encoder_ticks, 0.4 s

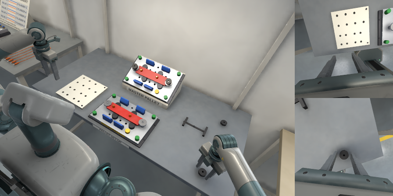R joints 98 81 -97 122 -89 90 -109, 444 -461 29, 0 0 -100, -50 -87 0, 56. L joints 104 84 -76 120 106 -113 40, 399 492 185, 0 0 -100, 0 -100 0, 66. Torso joints 623. Base. Camera -45 -347 867, 64 31 -71, 52 -85 9
3164,2974,941,3441,1041,3068,807,56,3229,3006,1187,3418,3256,761,2502,66,623,0,0,2048

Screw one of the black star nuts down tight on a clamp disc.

3153,2974,936,3442,1030,3055,807,56,3229,3006,1187,3418,3256,761,2502,66,623,0,0,2048
